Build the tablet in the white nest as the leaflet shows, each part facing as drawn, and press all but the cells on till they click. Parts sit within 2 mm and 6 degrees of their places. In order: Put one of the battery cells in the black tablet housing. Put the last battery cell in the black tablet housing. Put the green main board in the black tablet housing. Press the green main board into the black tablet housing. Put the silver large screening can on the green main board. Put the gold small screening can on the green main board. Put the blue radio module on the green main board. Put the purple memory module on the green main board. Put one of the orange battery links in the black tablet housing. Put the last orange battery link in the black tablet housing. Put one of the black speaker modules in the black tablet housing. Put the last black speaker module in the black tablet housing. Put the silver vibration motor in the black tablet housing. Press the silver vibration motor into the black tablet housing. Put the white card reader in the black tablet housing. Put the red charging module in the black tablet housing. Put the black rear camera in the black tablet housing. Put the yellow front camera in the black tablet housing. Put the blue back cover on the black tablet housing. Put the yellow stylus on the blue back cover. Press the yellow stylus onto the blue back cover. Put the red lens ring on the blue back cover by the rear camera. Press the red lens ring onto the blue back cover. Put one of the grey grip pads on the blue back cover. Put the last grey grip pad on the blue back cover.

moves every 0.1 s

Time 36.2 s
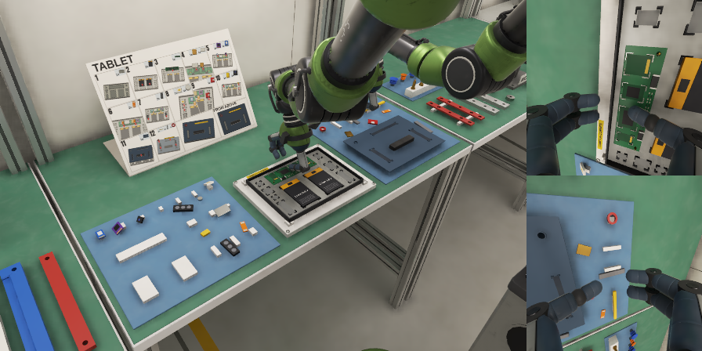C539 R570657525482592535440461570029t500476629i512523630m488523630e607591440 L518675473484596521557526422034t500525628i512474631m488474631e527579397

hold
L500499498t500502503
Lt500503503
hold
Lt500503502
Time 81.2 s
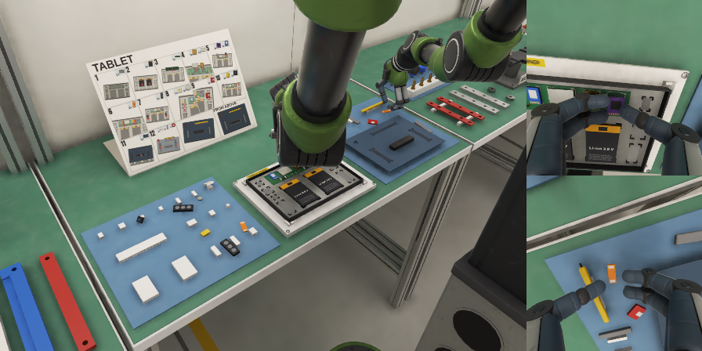C539 R606675550500600499542499409020t500481630i512518631m488518631e610589453 L532674476500600500580500560012t500515629i512486630m488486631e519591383

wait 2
L499500499
L499501499500501500500
L498503499
L499505499
L499506499
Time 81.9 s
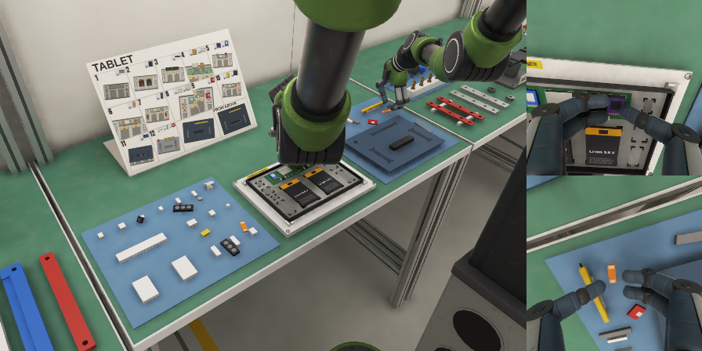C539 R606675550500600499542499409020t500481630i512518631m488518631e610589453 L532676476500600500581500559012t500515629i512486630m488486631e519591384

L500506499
L500505499
L500499499
hold
hold
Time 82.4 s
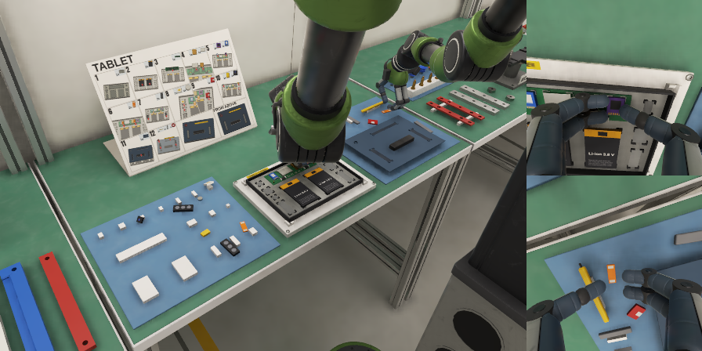C539 R606675550500600499542499409020t500481630i512518631m488518631e610589453 L532676476500600500581500559012t500515629i512485631m488485631e519590385

hold
hold
hold
L500499498i500502499
L500497498t500499499i500501500m500501499
L499492498t500501500i500499500m500499500
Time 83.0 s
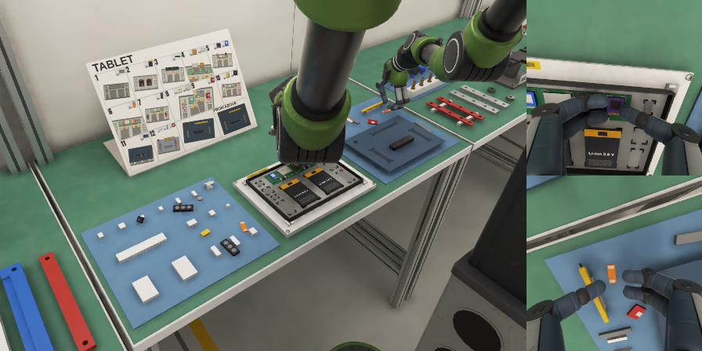C539 R606675550500600499542499409020t500481630i512518631m488518631e610589453 L532676476500600500581500559012t500515629i512485631m488485631e519591384

L498487497t500502500i500498500m500498500
L492484488501501500500t500503500
L484486476500503500500t500504500i500497500m500497500
L474490461500506500500
L465492450500508501500
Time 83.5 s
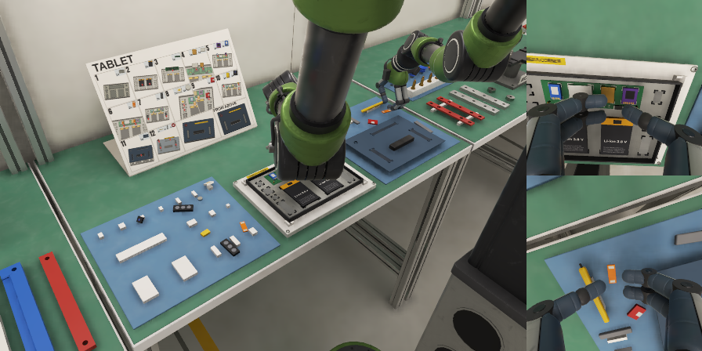C539 R606675550500600499542499409020t500481630i512518631m488518631e610589453 L527671470500600501583499556019t500518629i512483631m488483631e517594376

L461496443500509500500
L459498440500509500500
L459500440499509500500
L459500440499509501500
L459500441499509501500
